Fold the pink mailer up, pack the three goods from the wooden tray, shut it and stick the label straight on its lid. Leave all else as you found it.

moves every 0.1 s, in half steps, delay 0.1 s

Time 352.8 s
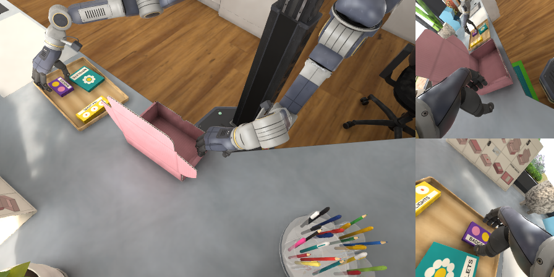C558 R380689417500600500437500422061t515509625i521585626m504585625r487586622l473587609e463638476 L527665340500600499594499465046t515483625i521422626m504423625r488422621l473420609e581665373

L523494475501470510500
L523496472502470509500
L526494472504472510500
L529492475502472511500
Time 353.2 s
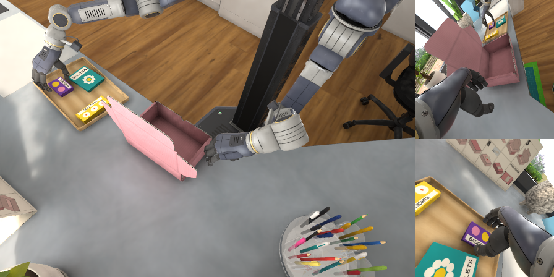C558 R380689417500600500437500422061t515509625i521585626m504585625r487586622l473587609e463638476 L533664333492600500599508490045t515483625i521423626m504423625r488422621l472421609e585667375

L527492476502470511500
L526492478501472510500
L517496485500484506500
hold
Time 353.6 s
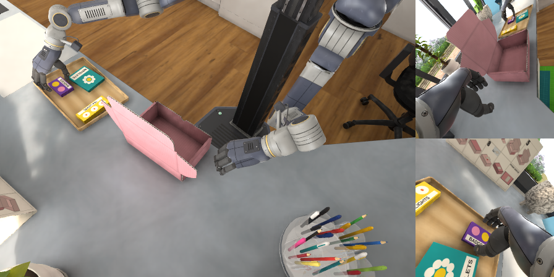C558 R380689417500600500437500422061t515509625i521585626m504585625r487585622l473587609e463638476 L536662329486599499599514506045t515483625i521423626m504423625r488423621l472421609e587669378

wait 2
L503498500
hold
R504502502
R504508502
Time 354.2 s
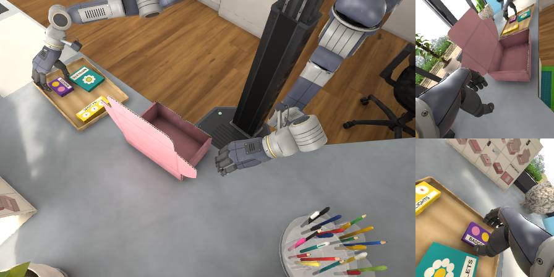C558 R381690417500600500437500422061t515509625i521585626m504585625r487586622l473587609e463638476 L536662329486599499599514506045t515483625i521423626m504423625r488423621l472421609e587669378

R503510500
R503508500
R503508500
R501510502
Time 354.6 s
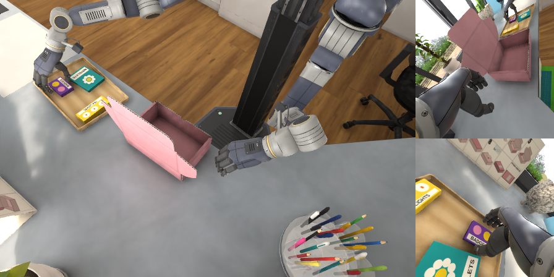C558 R380692417500600500437500422061t515509625i521585626m504585625r487585622l473587609e463639475 L536662329486599499599514506045t515483625i521423626m504423625r488423621l472421609e587669378

R503510500
R504508499
R503506500
R501504502
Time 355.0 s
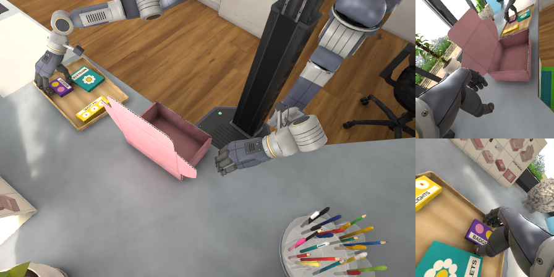C558 R380695417500600500437500422061t515509625i521585626m504585625r487585622l473587609e464639474 L536662329486599499599514506045t515483625i521423626m504423625r488423621l472421609e587669378

hold
R503498500
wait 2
Rt500503500i500497500m500497500r500497500l500497500
Rt500505500i500496500m500495500r500495500l500495500
Ri500496500m500495500r500495500
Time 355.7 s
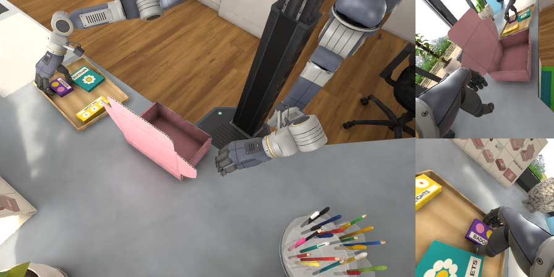C558 R380695417500600500437500422056t515511625i521583626m504582625r487583622l473584609e464640474 L536662329486599499599514506045t515483625i521423626m504423625r488423621l472421609e587669378

Rt500504500i500495500m500495500r500495500l500496500
Rt500499500i500495500m500499500r500495500l500496500
Ri500495500r500495500l500496500
Rt500511499m500498499l500496500
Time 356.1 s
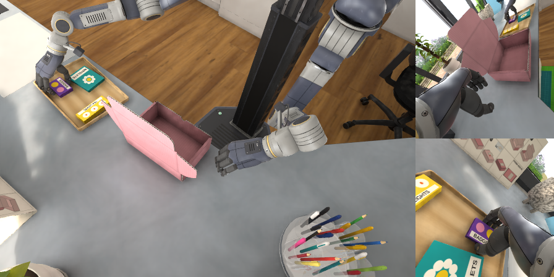C558 R380695417500600500437500422053t515511625i521579626m504579625r487578622l473580609e464640474 L536662329486599499599514506045t515483625i521423626m504423625r488423621l472421609e587669378

Rt501525496i500492499m500494499r500498500
Rt502535492i500486497m500491498r500497499
Ri500485497
Rt501532492i500481496m500489498l500497500
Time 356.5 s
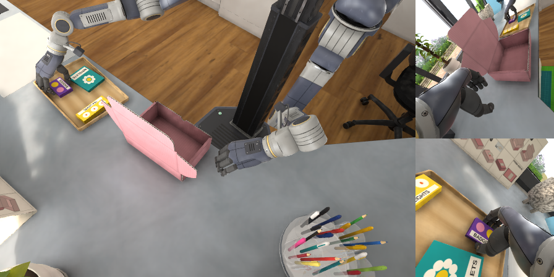C558 R380695417500600500437500422049t516515624i521579626m504579625r487578622l473577609e464639474 L536662329486599499599514506045t515483625i521423626m504423625r488423621l472421609e587669378

hold
hold
Rm501489498
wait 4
R510464499
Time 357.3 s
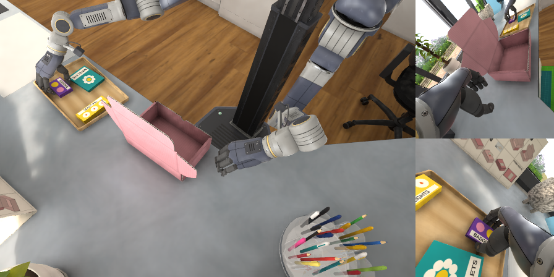C558 R380695417500600500437500422048t516515624i521578625m504578625r487578621l473574609e464640474 L536662329486599499599514506045t515483625i521423626m504423625r488423621l472421609e587669378

R519432497e497490527
R539430493
R559442491500498500500
R567448492500496500500
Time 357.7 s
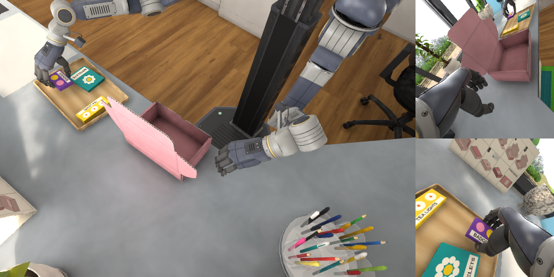C558 R388681415500600500437499422048t516515624i521578625m504578625r487578621l473574609e465641482 L536662329486599499599514506045t515483625i521423626m504423625r488423621l472421609e587669378

R570450492
R571454490502496499500
R572458485e510506518
R574470475
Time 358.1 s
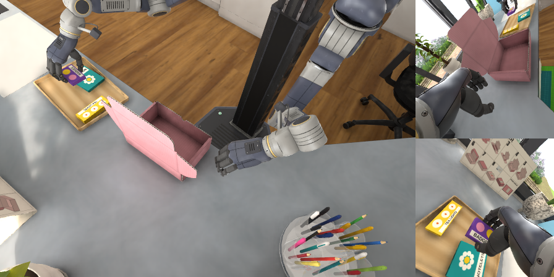C558 R403671413499600500439500421048t516515624i521578625m504578625r487578621l473574609e469644488 L536662329486599499599514506045t515483625i521423626m504423625r488423621l472421609e587669378

R579482468499498498500
R580490464t500532492r501496500
R577492464502498499500e509514495
R580494467
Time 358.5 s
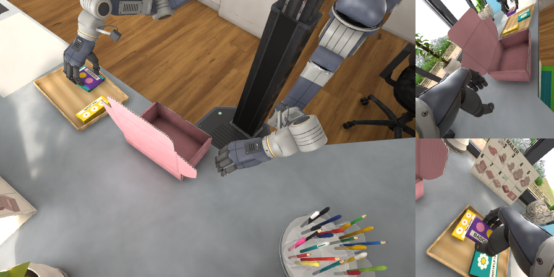C558 R420669405499600500440500420048t515515624i521578625m504578625r488578622l473574609e473648488 L536663329486599499599514506045t515483625i521423626m504423625r488423621l472421609e587669378

R583496467500498500500
R582494463
R576494460e501506480
R572496455
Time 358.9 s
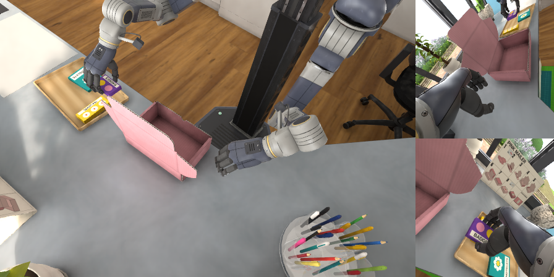C558 R438668397499600500440500420048t515515624i521578625m504578625r488578622l473574609e475651485 L536662329486599499599514506045t515483625i521423626m504423625r488423621l472421609e587669378

R572500452502498499500
R574500451
R573500449e493502461
R570498449
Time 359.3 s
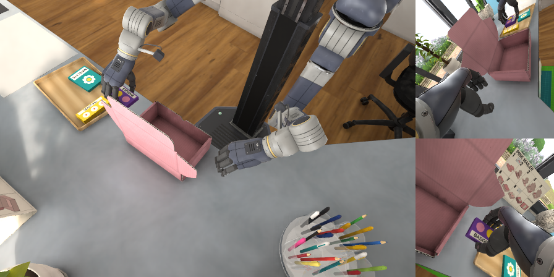C558 R454668386500600501441500419048t515515624i521578625m504578625r488578622l473574609e474652477 L536663329486599499599514506045t515483625i521423626m504423625r488423621l472421609e587669378

R567496449
R567500449499498498500
R567504449e496496450
R567504452
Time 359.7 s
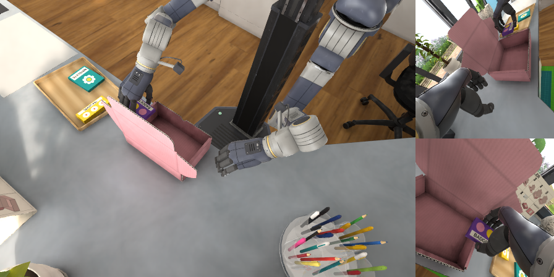C558 R470669373500600500442501419048t515515624i521578625m504578625r488578622l473574609e473652465 L536663329486599499599514506045t515483625i521423626m504423625r488423621l472421609e587669378

R568500453
R569500455
R570502452498500501500e505490439
R567506452
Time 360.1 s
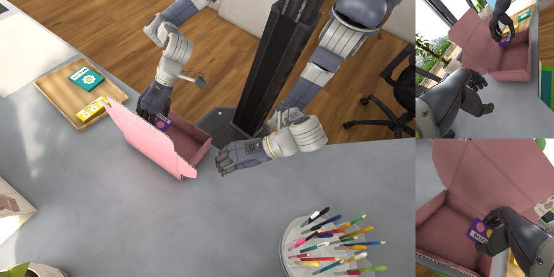C558 R486669362500600500442500419048t515515624i521578625m504578625r488578622l473574609e474650452 L536663329486599499599514506045t515483625i521423626m504423625r488423621l472421609e587669378

R561514454
R554526458
R548540463
R537554475e521508484
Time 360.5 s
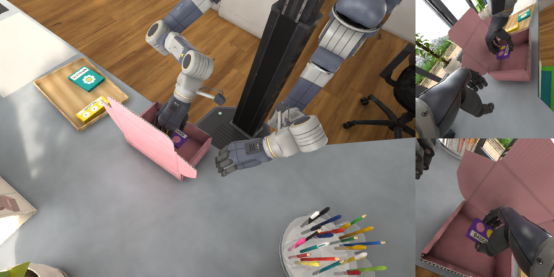C558 R497677353500600500442500419048t515515624i521578625m504578625r488578622l473574609e479651442 L536662329486599499599514506045t515483625i521423626m504423625r488423621l472421609e587669377

R525562486
R514570495
R510570499
R504542502
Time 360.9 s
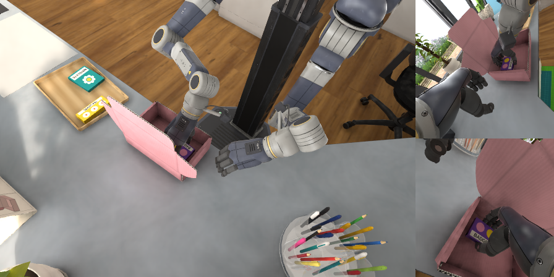C558 R500692352500600500442500419048t515515624i521578625m504578625r488578622l473574609e483655444 L536663329486599499599514506045t515483625i521423626m504423625r488423621l472421609e587669378

hold
hold
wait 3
R497498503
hold
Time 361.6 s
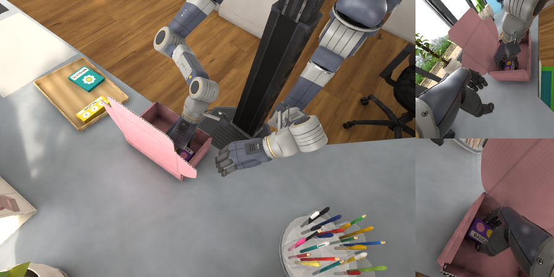C558 R500692352500600500442500419048t515515624i521578625m504578625r488578622l473574609e484656445 L536663329486599499599514506045t515483625i521423626m504423625r488423621l472421609e587669378

hold
hold
R503502503
R502508506500498500500
R502510506
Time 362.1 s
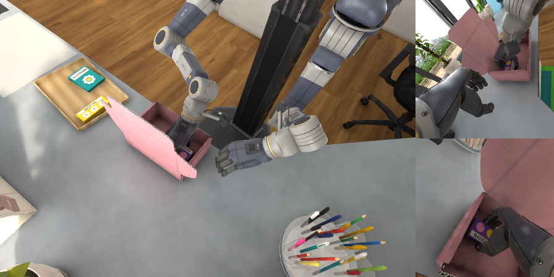C558 R500692352500600500442500419048t515515624i521578625m504578625r488578622l473574609e484656445 L536663329486599499599514506045t515483625i521423626m504423625r488423621l472421609e587669378

R502510506
R502510506
R503510503
R501510502e496498498
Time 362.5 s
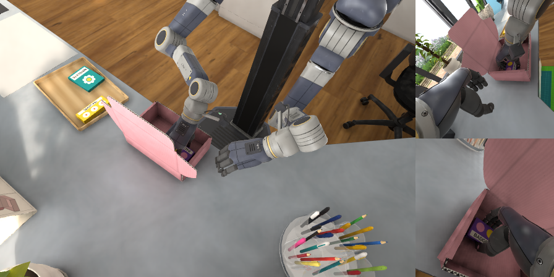C558 R500695353500600500443500418048t515515624i521578625m504578625r488578622l473574609e485657446 L536663329486599499599514506045t515483625i521423626m504423625r488423621l472421609e587669378

R501508502
R501498502
hold
hold
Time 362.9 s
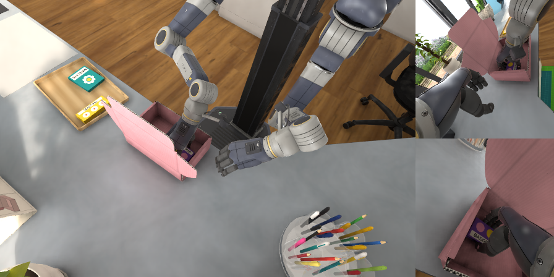C558 R500695353500600500442500418048t515515624i521578625m504578625r488578622l473574609e484657446 L536662329486599499599514506045t515483625i521423626m504423625r488423621l472421609e587669378

hold
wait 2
R500500503t501526495i499486498m500491498
Rt500510499i500495500m500496499r500498500
Rt500499500i500501500m500501500r500501500l500501500
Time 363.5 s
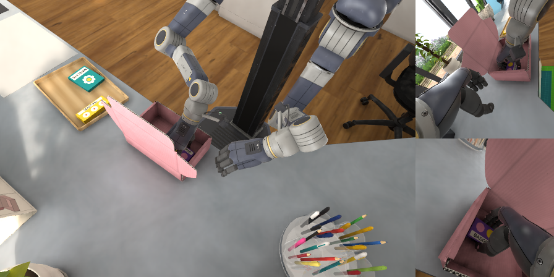C558 R500696353500600500443500418049t515514624i521578625m504578625r488578622l473574609e484657446 L536662329486599499599514506045t515483625i521423626m504423625r488423621l472421609e587669378

Rt500498500i500502500m500502500r500502500l500502500
Rt500497500i500503500m500503500r500504500l500504500
Rt500497500i500504500m500504500r500505500l500505500
Rt500490500i500510500m500510500r500511500l500515499
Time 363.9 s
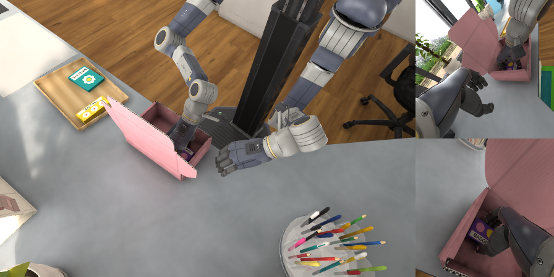C558 R500696353500600500443500418056t515511625i521582625m504581625r488582622l473578609e484657446 L536663329486599499599514506045t515483625i521423626m504423625r488423621l472421609e587669378

Rt500492500i500508500m500508500r500508500
Rt500495500
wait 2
R501496502t500501500
R501492502
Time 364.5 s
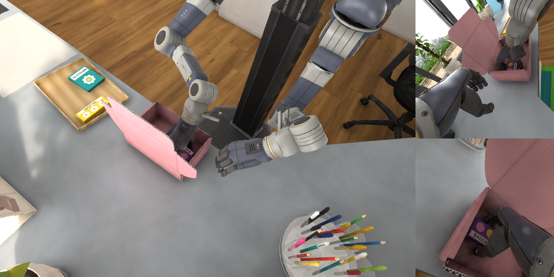C558 R500696353500600500442500418071t515503625i521590626m504589625r488590622l473591608e484657446 L536663329486599499599514506045t515483625i521423626m504423625r488423621l472421609e587669378

R501472502
R500450503
R495432504
R492428507
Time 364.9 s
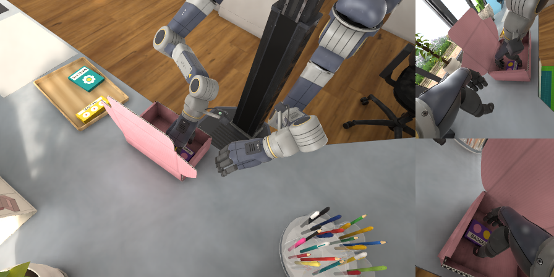C558 R500688353500600500442500418070t515504625i521590626m504589625r488590622l473591608e482655444 L536663329486599499599514506045t515483625i521423626m504423625r488423621l472421609e587669378

R492450507
R497482503
hold
hold
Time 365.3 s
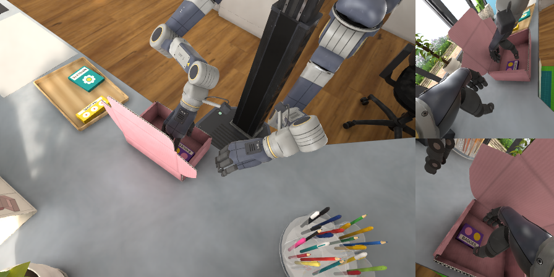C558 R499679354500600500443500418070t515504625i521590625m504589625r488590622l473591608e481653443 L536663329486599499599514506045t515483625i521423626m504423625r488423621l472421609e587669378

hold
hold
R482474519t500492500i500508500m500508500r500509500l499507497
R462452539t500489500i500509500m500511500r500511500l499509496
R447456549i500509500e473492542
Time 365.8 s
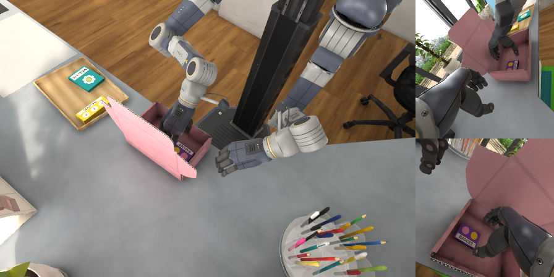C558 R494674357500600500442500418084t515497625i521596626m504596626r488597622l472597606e479652446 L536663329486599499599514506045t515483625i521423626m504423625r488423621l472421609e587669378

R438472554
R433486557
R428494558
R428498558e494506566
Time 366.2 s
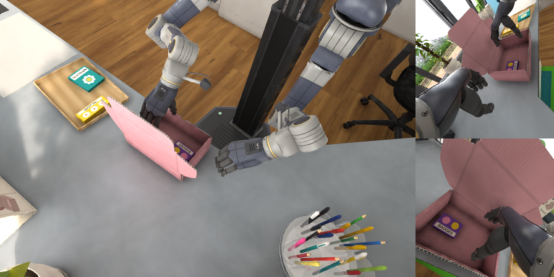C558 R477670371500600500443500418092t515493625i521601626m504600625r488600622l472600604e476654460 L536663329486599499599514506045t515483625i521423626m504423625r488423621l472421609e587669378

R430498556
R431498558
R431496558
R431494558e501496552
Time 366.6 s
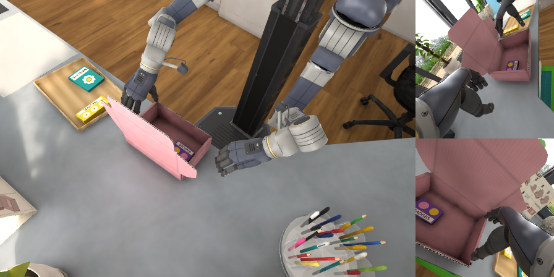C558 R462670384500600500443500418092t515493625i521601626m504600625r488600622l472600604e477655474 L536662329486599499599514506045t515483625i521423626m504423625r488423621l472421609e587669378

R431494558
R428498558
R428500558
R427502559502498499500
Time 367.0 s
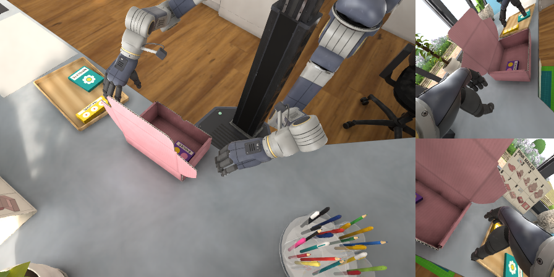C558 R447670395500600500443500418092t515493625i521601626m504600625r488600622l472600604e478655484 L536662329486599499599514506045t515483625i521423626m504423625r488423621l472421609e587669378

R427502559e500488537
R428506558
R431508555500498503500
R431508552e497488524
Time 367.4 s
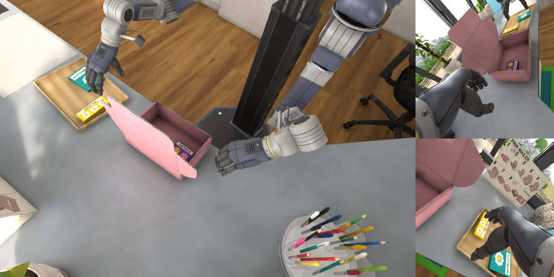C558 R431671408500600500444500417092t515493625i521601626m504600625r488600622l472600604e479653491 L536662329486599499599514506045t515483625i521423626m504423625r488423621l472421609e587669378

R433508551500498500500
R433510554
R431514558
R428512558500498500500
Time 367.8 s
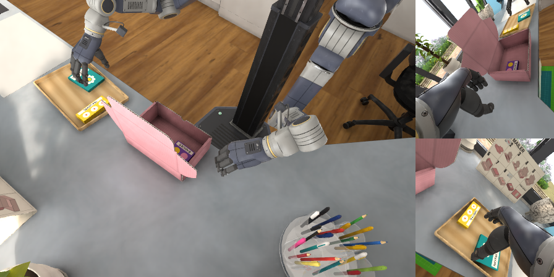C558 R415674420501600500445501416092t515493625i521601626m504600625r488600622l472600604e477650495 L536662329486599499599514506045t515483625i521423626m504423625r488423621l472421609e587669378

R431512555e484476509
R440524547500498503500
R449540539
R458558529
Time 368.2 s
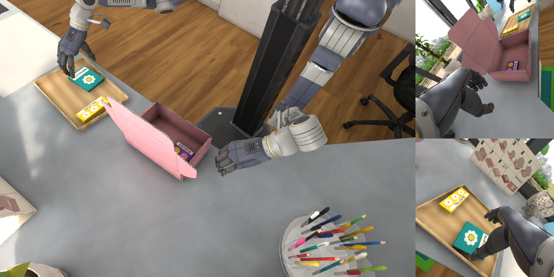C558 R401680430500600500447500415092t515493625i521601626m504600625r488600622l472600604e475646496 L536662329486599499599514506045t515483625i521423626m504423625r488423621l472421609e587669378

R469568522
R485546513
R497514503
R503498500
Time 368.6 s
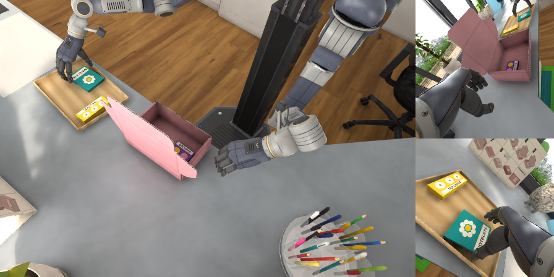C558 R396690433500600500447500416092t515493625i521601626m504600625r488600622l472600604e475648494 L536662329486599499599514506045t515483625i521423626m504423625r488423621l472421609e587669378

hold
hold
hold
R504498499
hold
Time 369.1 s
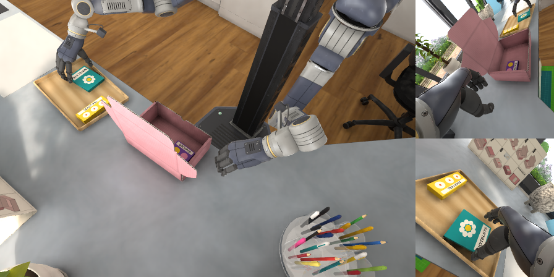C558 R396690433500600500446500416092t515493625i521601626m504600625r488600622l472600604e475648494 L536662329486599499599514506045t515483625i521423626m504423625r488423621l472421609e587669378

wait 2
R503500497
R503504497
R504506499
R504508499
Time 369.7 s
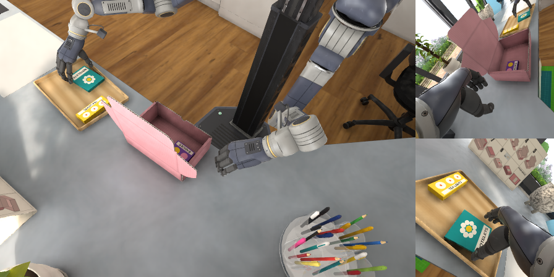C558 R397691433500600500446500416092t515493625i521601626m504600625r488600622l472600604e475648493 L536662329486599499599514506045t515483625i521423626m504423625r488423621l472421609e587669378

R503508497
R502508499
R502506499
R502506499
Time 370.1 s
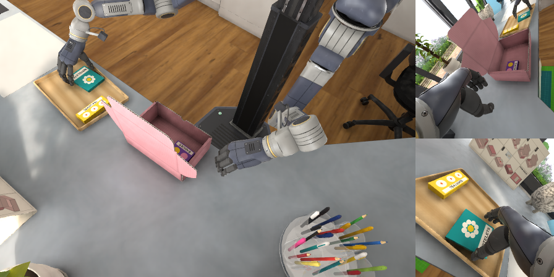C558 R397693433500600500446500416092t515493625i521601626m504600625r488600622l472600604e476649493 L536662329486599499599514506045t515483625i521423626m504423625r488423621l472421609e587669378

R503504500
R503504500
hold
hold
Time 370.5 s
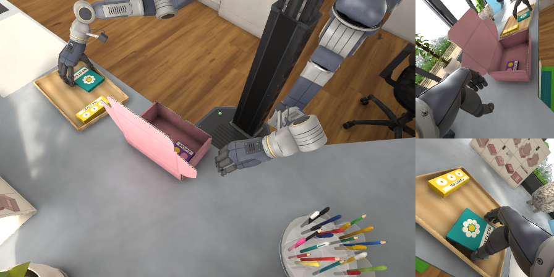C558 R397695433500600500446500416093t515493624i521601626m504600625r488600622l472600604e476649493 L536662329486599499599514506045t515483625i521423626m504423625r488423621l472421609e587669378

hold
Rt500499500i500496500m500495500r500496500l500501500
hold
Ri500496500m500495500r500496500
Ri500497500m500495500r500496500l500497501
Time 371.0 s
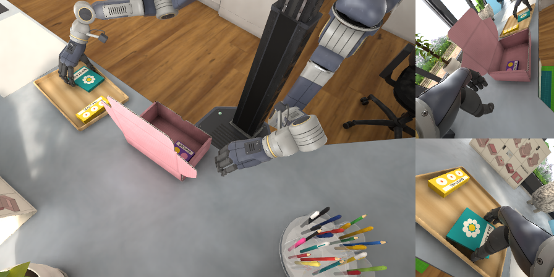C558 R397695432500600500446500416088t515492624i521596626m504595625r488596622l472601604e476649493 L536662329486599499599514506045t515483625i521423626m504423625r488423621l472421609e587669378

Ri500496500m500495500r500496500l500496502
Rm500495500r500496500l500498501
Ri500497500m500495500r500496500l500501500
Ri500497500m499500500r500496500l500498501
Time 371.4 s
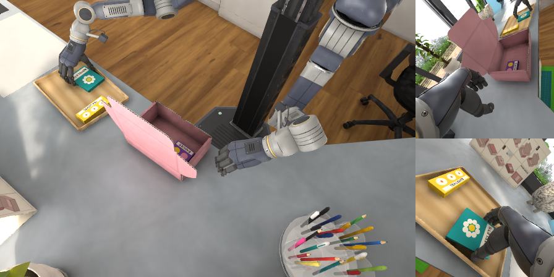C558 R397695432500600500446500416085t515491624i521592626m504590625r488592622l472598605e476649493 L536662329486599499599514506045t515483625i521423626m504423625r488423621l472421609e587669378

Ri500497500m500501500r500496500
Ri500497500r500496500l500496502
Ri500497500r500501500l500496502
Rt500512503i500496500m500497500r500499500l500492503
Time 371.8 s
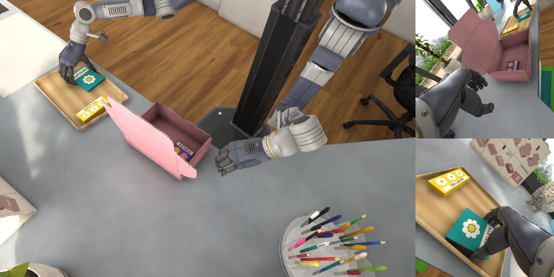C558 R397695432500600500446500416084t515491624i521590626m504591625r488589622l472595607e476649493 L536662329486599499599514506045t515483625i521423626m504423625r488423621l472421609e587669378

Rt500525503i500490500m500493499r500498500
Rt501536503i500485500m500491499r500496500
Ri499484500
Rt500532501i499482499m500490499r500495500l500499500
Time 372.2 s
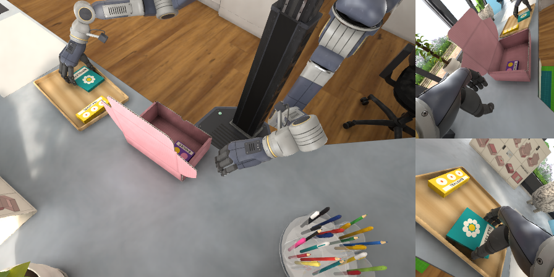C558 R397695433500600500446500416079t516496625i521590626m504590625r488589622l472588610e476649493 L536662329486599499599514506045t515483625i521423626m504423625r488423621l472421609e587669378

hold
hold
R504466499e491486511
R507434496
